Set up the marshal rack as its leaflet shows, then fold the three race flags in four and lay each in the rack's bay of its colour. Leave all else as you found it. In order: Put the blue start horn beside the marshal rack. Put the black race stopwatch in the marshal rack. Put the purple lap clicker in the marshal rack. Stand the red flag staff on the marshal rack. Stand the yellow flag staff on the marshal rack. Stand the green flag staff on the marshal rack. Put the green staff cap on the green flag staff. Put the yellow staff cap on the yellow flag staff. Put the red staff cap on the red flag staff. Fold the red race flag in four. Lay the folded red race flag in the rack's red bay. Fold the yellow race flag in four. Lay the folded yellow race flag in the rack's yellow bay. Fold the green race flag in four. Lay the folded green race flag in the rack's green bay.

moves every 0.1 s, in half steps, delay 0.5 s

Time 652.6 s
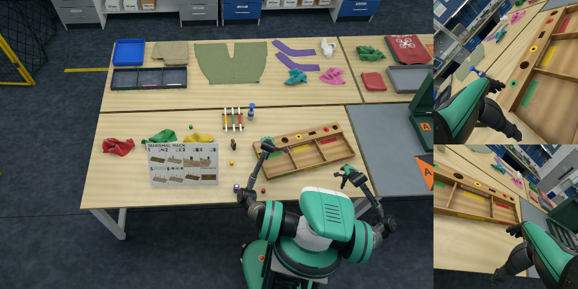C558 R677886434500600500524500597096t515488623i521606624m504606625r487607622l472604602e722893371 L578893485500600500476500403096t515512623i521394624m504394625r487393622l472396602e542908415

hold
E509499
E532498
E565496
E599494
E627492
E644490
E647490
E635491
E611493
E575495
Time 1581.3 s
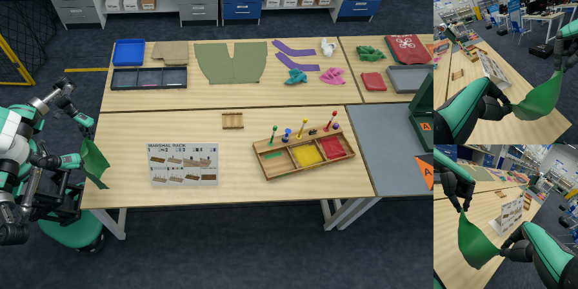C558 R326835429498598518593495536000t513541626i516553626m506545563r490543556l478542551e279827339 L324840473494592462401498513000t515461625i516447626m507455563r490457556l478458551e273835564

hold
R500500500
R500500502498500500500 L500500500
R500500500
hold
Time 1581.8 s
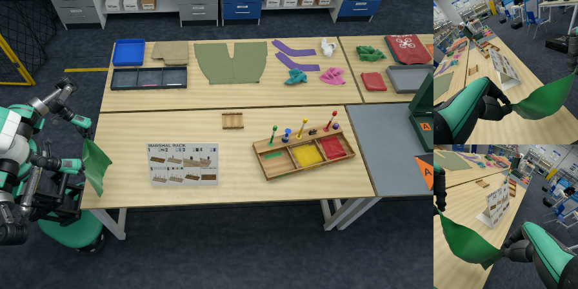C558 R327839424499598518600499509000t513541626i516552626m506545563r490543556l478542551e279827339 L325839471500596474400500497000t515461625i516447626m507455563r490457556l478458551e279830558

hold
hold
hold
hold
hold
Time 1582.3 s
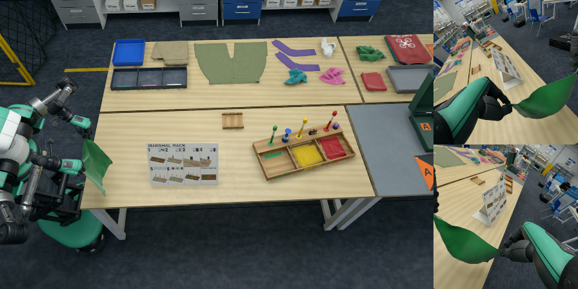C558 R328839423499599517600500505000t513541626i516552626m506545563r490543556l478542551e279827339 L325839471501597476400500495000t515461625i516447626m507455563r490457556l478458551e280829557

hold
hold
hold
hold
hold
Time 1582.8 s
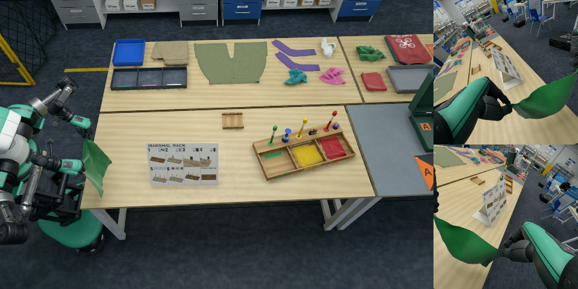C558 R328839423499599517600500505000t513541626i516552626m506545563r490543556l478542551e279827339 L325839471501597476400500495000t515461625i516447626m507455563r490457556l478458551e280829557

hold
hold
hold
hold
hold
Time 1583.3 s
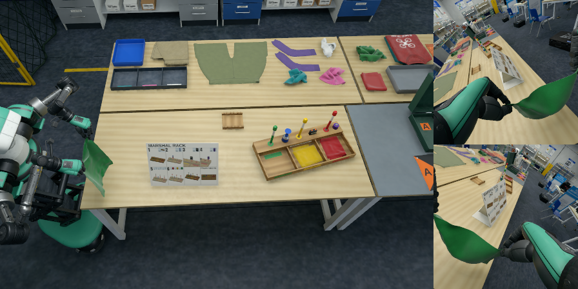C558 R328839423499599517600500505000t513541626i516552626m506545563r490543556l478542551e279827339 L325839471501597476400500495000t515461625i516447626m507455563r490457556l478458551e280829557

hold
hold
hold
hold
hold
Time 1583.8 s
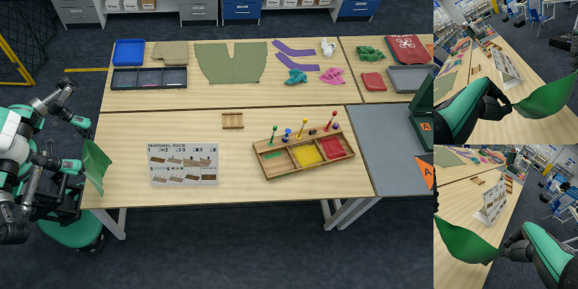C558 R328839423499599517600500505000t513541626i516552626m506545563r490543556l478542551e279827339 L325839471501597476400500495000t515461625i516447626m507455563r490457556l478458551e280829557

hold
hold
hold
hold
hold
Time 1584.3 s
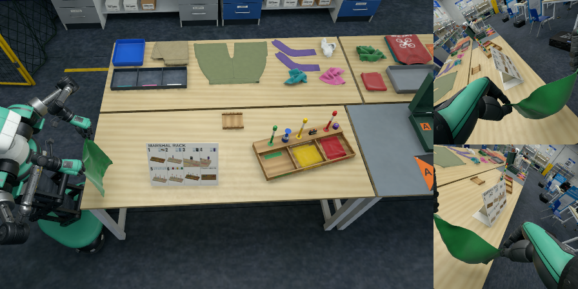C558 R328839423499599517600500505000t513541626i516552626m506545563r490543556l478542551e279827339 L325839471501597476400500495000t515461625i516447626m507455563r490457556l478458551e280829557

hold
hold
hold
hold
hold
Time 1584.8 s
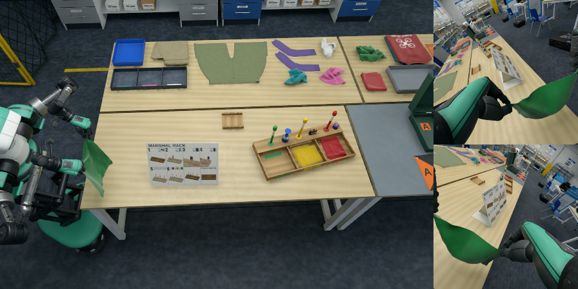C558 R328839423499599517600500505000t513541626i516552626m506545563r490543556l478542551e279827339 L325839471501597476400500495000t515461625i516447626m507455563r490457556l478458551e280829557

hold
hold
hold
hold
hold
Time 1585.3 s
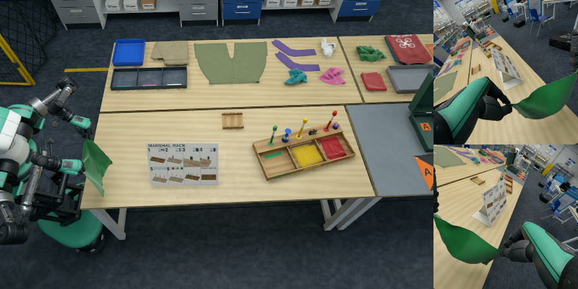C558 R328839423499599517600500505000t513541626i516552626m506545563r490543556l478542551e279827339 L325839471501597476400500495000t515461625i516447626m507455563r490457556l478458551e280829557

hold
hold
hold
hold
hold
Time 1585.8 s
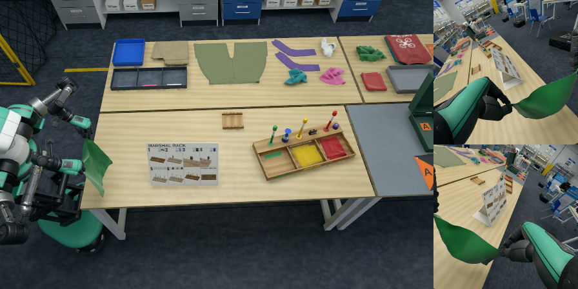C558 R328839423499599517600500505000t513541626i516552626m506545563r490543556l478542551e279827339 L325839471501597476400500495000t515461625i516447626m507455563r490457556l478458551e280829557

hold
hold
hold
hold
hold
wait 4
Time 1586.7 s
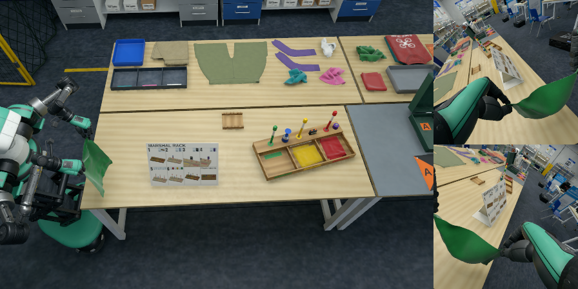C558 R328839423499599517600500505000t513541626i516552626m506545563r490543556l478542551e279827339 L325839471501597476400500495000t515461625i516447626m507455563r490457556l478458551e280829557

hold
hold
Lt501487496
hold
Li502513495
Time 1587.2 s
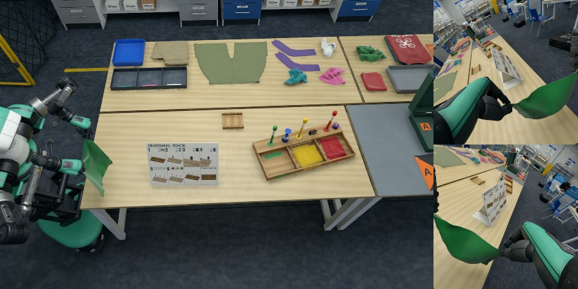C558 R328839423499599517600500505000t513541626i516552626m506545563r490543556l478542551e279827339 L325839471501597476400500495000t515461625i516447626m507455563r490457556l478458551e280829557

hold
hold
hold
hold
hold
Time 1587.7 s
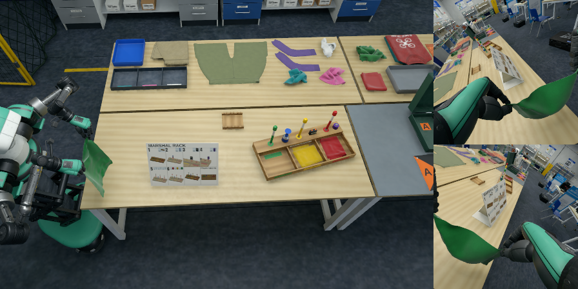C558 R328839423499599517600500505000t513541626i516552626m506545563r490543556l478542551e279827339 L325839471501597476400500495000t515461625i516447626m507455563r490457556l478458551e280829557

hold
hold
hold
hold
hold
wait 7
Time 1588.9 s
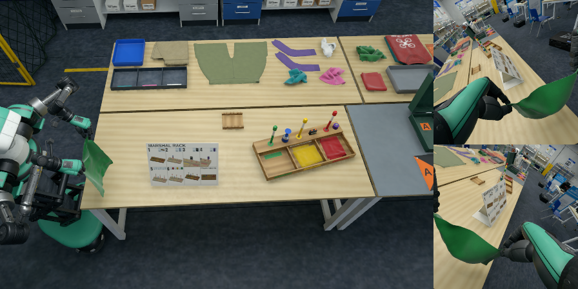C558 R328839423499599517600500505000t513541626i516552626m506545563r490543556l478542551e279827339 L325839471501597476400500495000t515460625i516446626m507455563r490457556l478458551e280829557

hold
hold
hold
hold
hold
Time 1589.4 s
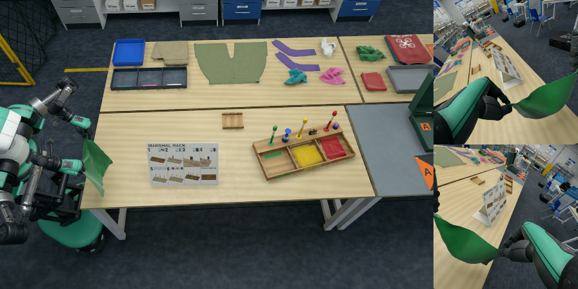C558 R328839423499599517600500505000t513541626i516552626m506545563r490543556l478542551e279827339 L325839471501597476400500495000t515460625i516446626m507455563r490457556l478458551e280829557

hold
hold
hold
hold
hold
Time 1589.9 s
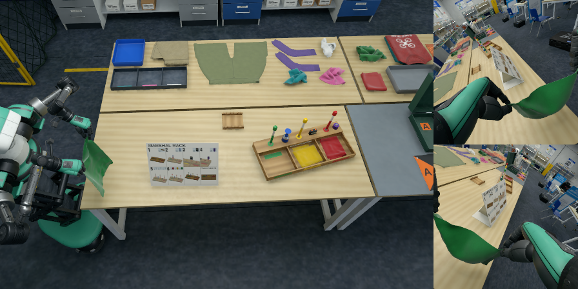C558 R328839423499599517600500505000t513541626i516552626m506545563r490543556l478542551e279827339 L325839471501597476400500495000t515460625i516447626m507455563r490457556l478458551e280829557

hold
hold
hold
hold
hold
hold
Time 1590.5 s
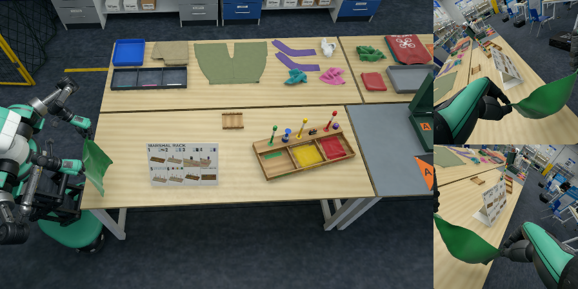C558 R328839423499599517600500505000t513541626i516552626m506545563r490543556l478542551e279827339 L325839471501597476400500495000t515460625i516447626m507455563r490457556l478458551e280829557

hold
hold
hold
hold
hold
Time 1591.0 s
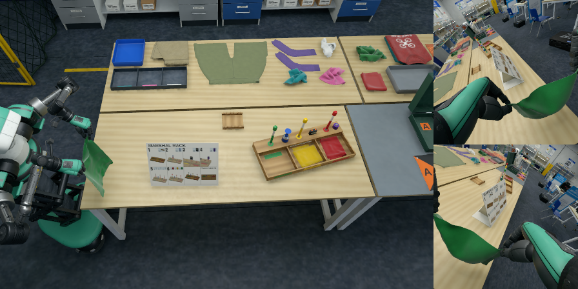C558 R328839423499599517600500505000t513541626i516552626m506545563r490543556l478542551e279827339 L325839471501597476400500495000t515460625i516447626m507455563r490457556l478458551e280829557

hold
hold
hold
hold
hold
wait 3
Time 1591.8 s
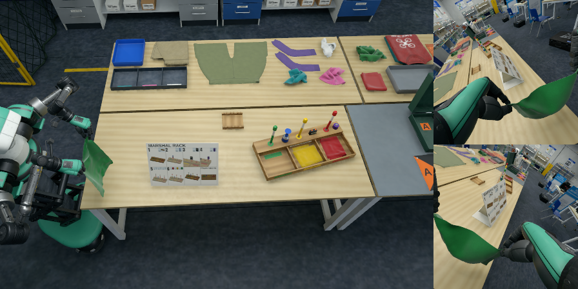C558 R328839423499599517600500505000t513541626i516552626m506545563r490543556l478542551e279827339 L325839471501597476400500495000t515460625i516447626m507455563r490457556l478458551e280829557

hold
hold
hold
hold
hold
hold
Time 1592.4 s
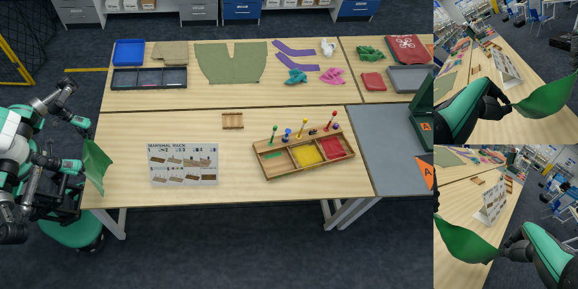C558 R328839423499599517600500505000t513541626i516552626m506545563r490543556l478542551e279827339 L325839471501597476400500495000t515460625i516447626m507455563r490457556l478458551e280829557

hold
hold
hold
hold
hold
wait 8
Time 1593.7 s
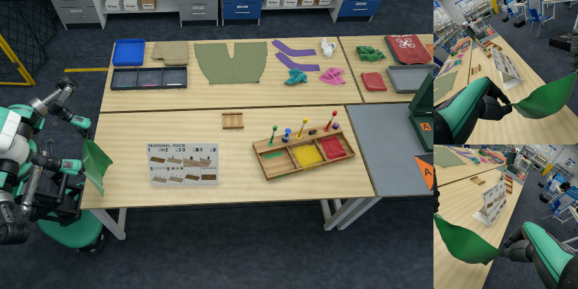C558 R328839423499599517600500505000t513541626i516552626m506545563r490543556l478542551e279827339 L325839471501597476400500495000t515460625i516447626m507455563r490457556l478458551e280829557

hold
hold
hold
hold
hold
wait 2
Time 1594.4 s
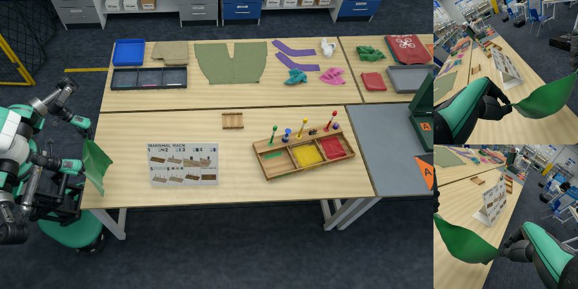C558 R328839423499599517600500505000t513541626i516552626m506545563r490543556l478542551e279827339 L325839471501597476400500495000t515460625i516447626m507455563r490457556l478458551e280829557

hold
hold
hold
hold
hold
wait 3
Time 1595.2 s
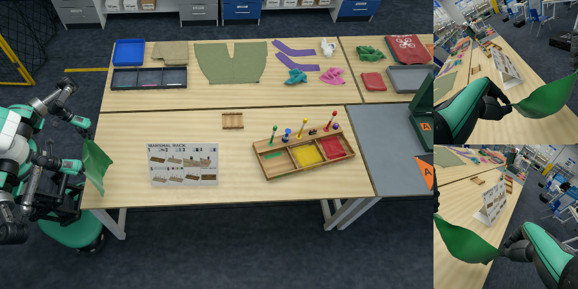C558 R328839423499599517600500505000t513541626i516552626m506545563r490543556l478542551e279827339 L325839471501597476400500495000t515460625i516447626m507455563r490457556l478458551e280829557

hold
hold
hold
hold
hold
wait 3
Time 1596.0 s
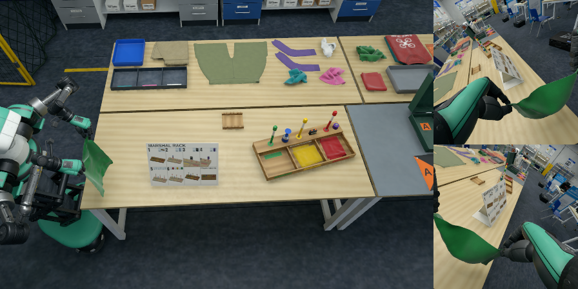C558 R328839423499599517600500505000t513541626i516552626m506545563r490543556l478542551e279827339 L325839471501597476400500495000t515460625i516447626m507455563r490457556l478458551e280829557

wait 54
B494498500
B482493501
B468486502
B458481502
B451479502
B449478503
B451479503
B459483503
B470488502
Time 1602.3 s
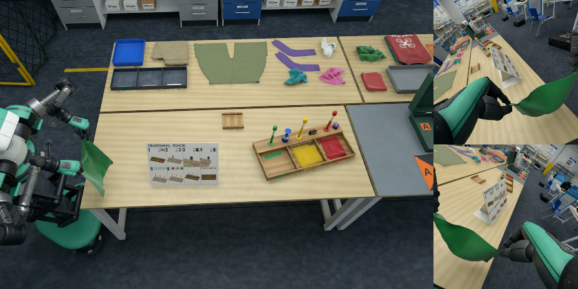C558 R323840422498599516600501505000t513541626i516552626m506545563r490543556l478542551e273827336 L320840470500597475400499495000t515460625i516447626m507455563r490457556l478458551e273829555

B484493501
hold
hold
hold
hold
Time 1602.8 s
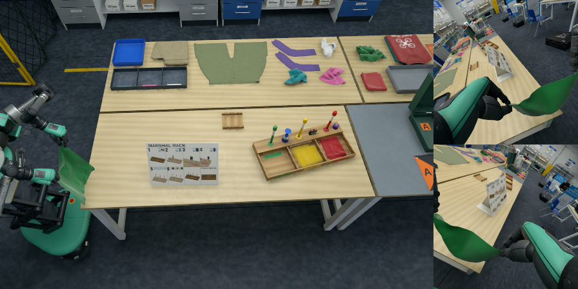C558 R297839410499599517600500506000t513541626i516552626m506545563r490543556l478542551e251827326 L294839458502597476400500494000t515460625i516447626m507455563r490457556l478458551e249829544

hold
hold
R500500500
hold
hold
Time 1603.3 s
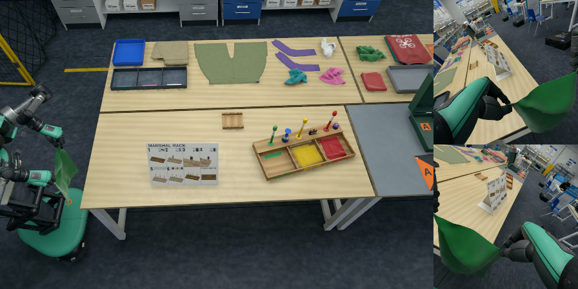C558 R295840409499599517600500506000t513541626i516552626m506545563r490543556l478542551e247827324 L292840457501597476400500494000t515460625i516447626m507455563r490457556l478458551e245829542

hold
hold
hold
hold
hold
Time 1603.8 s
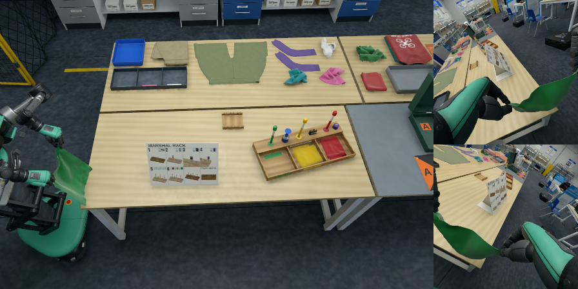C558 R294839409499599517600500506000t513541626i516552626m506545563r490543556l478542551e247827324 L291839457501597476400500494000t515460625i516447626m507455563r490457556l478458551e245829542

hold
hold
hold
hold
hold
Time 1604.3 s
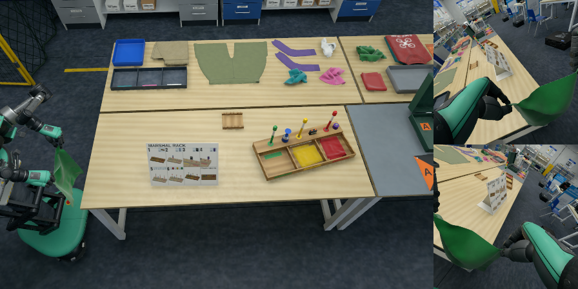C558 R294839409499599517600500506000t513541626i516552626m506545563r490543556l478542551e247827324 L291839457501597476400500494000t515460625i516447626m507455563r490457556l478458551e245829542

hold
hold
hold
hold
hold
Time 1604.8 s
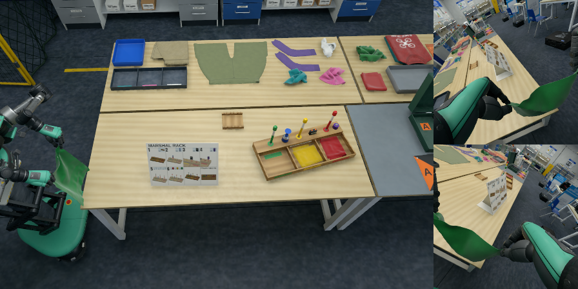C558 R294839409499599517600500506000t513541626i516552626m506545563r490543556l478542551e247827324 L291839457501597476400500494000t515460625i516447626m507455563r490457556l478458551e245829542

hold
hold
hold
hold
hold
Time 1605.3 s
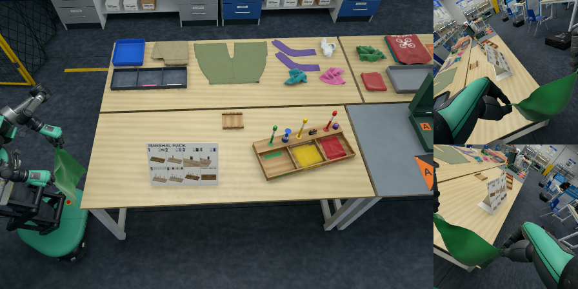C558 R294839409499599517600500506000t513541626i516552626m506545563r490543556l478542551e247827324 L291839457501597476400500494000t515460625i516447626m507455563r490457556l478458551e245829542

hold
hold
hold
hold
hold
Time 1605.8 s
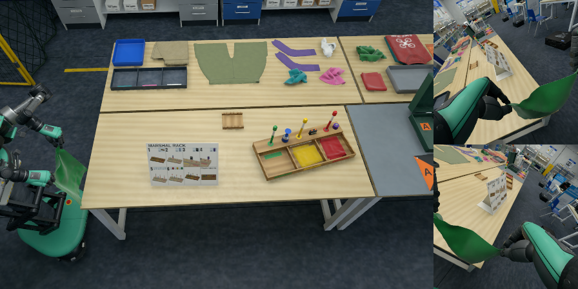C558 R294839409499599517600500506000t513541626i516552626m506545563r490543556l478542551e247827324 L291839457501597476400500494000t515460625i516447626m507455563r490457556l478458551e245829542

hold
hold
hold
hold
hold
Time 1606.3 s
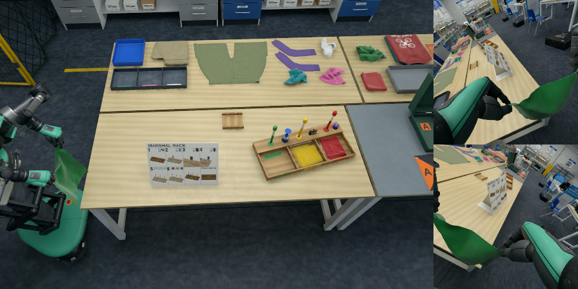C558 R294839409499599517600500506000t513541626i516552626m506545563r490543556l478542551e247827324 L291839457501597476400500494000t515460625i516447626m507455563r490457556l478458551e245829542

hold
hold
hold
hold
hold
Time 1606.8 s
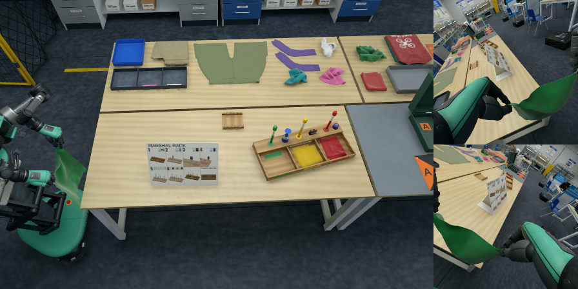C558 R294839409499599517600500506000t513541626i516552626m506545563r490543556l478542551e247827324 L291839457501597476400500494000t515460625i516447626m507455563r490457556l478458551e245829542

hold
hold
hold
hold
hold
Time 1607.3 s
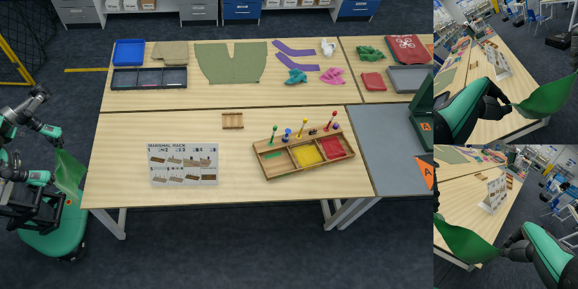C558 R294839409499599517600500506000t513541626i516552626m506545563r490543556l478542551e247827324 L291839457501597476400500494000t515460625i516447626m507455563r490457556l478458551e245829542

hold
hold
hold
hold
hold
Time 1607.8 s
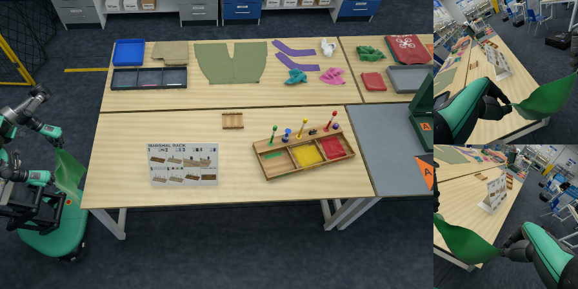C558 R294839409499599517600500506000t513541626i516552626m506545563r490543556l478542551e247827324 L291839457501597476400500494000t515460625i516447626m507455563r490457556l478458551e245829542

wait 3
R490508493 L492508498
R481516485502500500500 L484516493502500500500
R475520481504502500500 L478520493
R475518481 L476520493504502500500
R477518483502500500500 L478522495
R477520485502500500500 L478522493
R477520483504500500500 L478520493502500500500
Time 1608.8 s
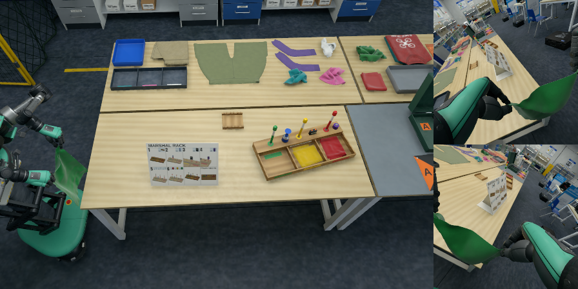C558 R294840408499599517600500506000t513541626i516552626m506545563r490543556l478542551e247827323 L290840457501597476400500494000t515460625i516447626m507455563r490457556l478458551e245829542

R479518483 L480518493
R485512489 L486512495
hold
hold
hold
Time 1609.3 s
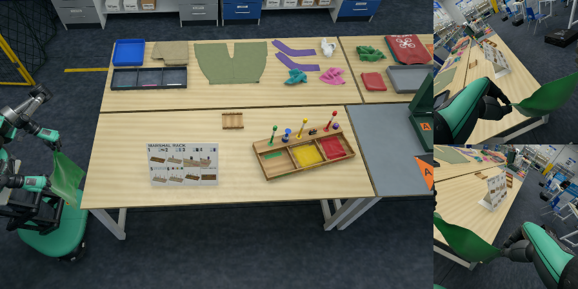C558 R288845404499598519600500506000t513541626i516552626m506545563r490543556l478542551e239830317 L285845455501597478400500495000t515460625i516447626m507455563r490457556l478458551e244831543

hold
R500498498
hold
R500498500500502500500
hold
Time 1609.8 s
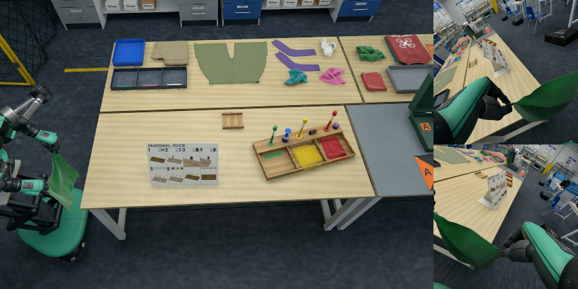C558 R285847402499598521600500506000t513541626i516552626m506545563r490543556l478542551e234831314 L282848454501598479400500495000t515460625i516447626m507455563r490457556l478458551e244831543

hold
hold
hold
hold
hold
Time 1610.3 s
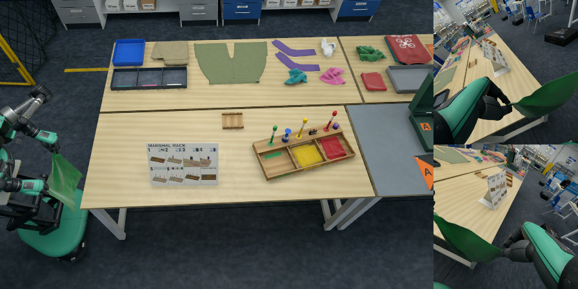C558 R285847402499598521600500505000t513541626i516552626m506545563r490543556l478542551e234831315 L282848454501598479400500495000t515460625i516447626m507455563r490457556l478458551e244831543

hold
hold
hold
hold
hold
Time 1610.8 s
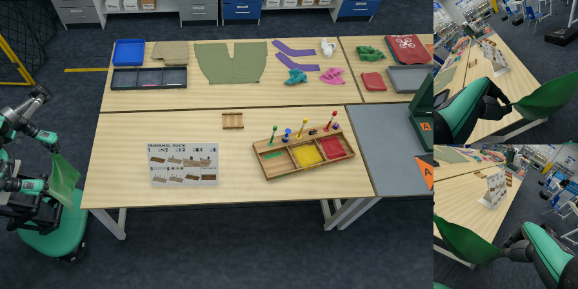C558 R285847402499598521600500505000t513541626i516552626m506545563r490543556l478542551e235831315 L282848454501598479400500495000t515460625i516447626m507455563r490457556l478458551e245831543

hold
hold
hold
hold
hold
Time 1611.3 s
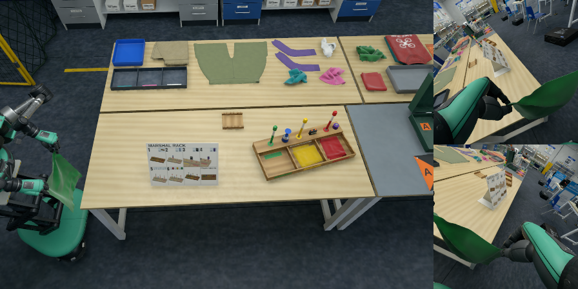C558 R285847402499598521600500505000t513541626i516552626m506545563r490543556l478542551e235831315 L282848454501598479400500495000t515460625i516447626m507455563r490457556l478458551e245831543

hold
hold
hold
hold
hold
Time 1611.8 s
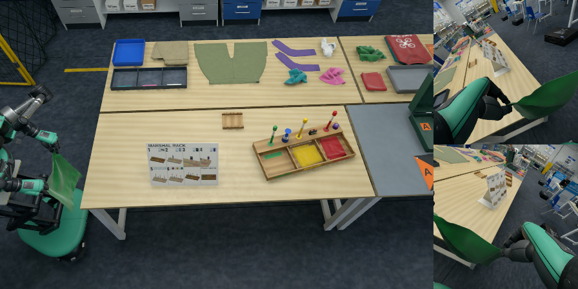C558 R285847402499598521600500505000t513541626i516552626m506545563r490543556l478542551e235831315 L282848454501598479400500495000t515460625i516447626m507455563r490457556l478458551e244831543

hold
hold
hold
hold
hold
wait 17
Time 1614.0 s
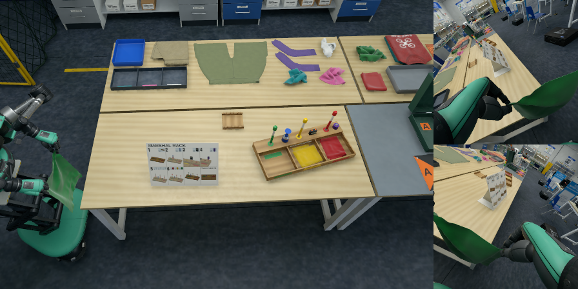C558 R285847402499598521600500505000t513541626i516552626m506545563r490543556l478542551e235831315 L282848454501598479400500495000t515460625i516447626m507455563r490457556l478458551e244831543

hold
hold
hold
hold
hold
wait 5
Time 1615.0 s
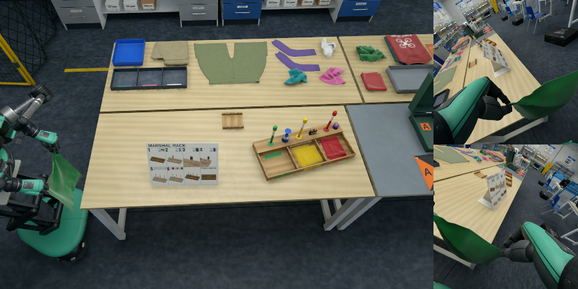C558 R285847402499598521600500505000t513541626i516552626m506545563r490543556l478542551e235831315 L282848454501598479400500495000t515460625i516447626m507455563r490457556l478458551e244831543

hold
hold
hold
hold
hold
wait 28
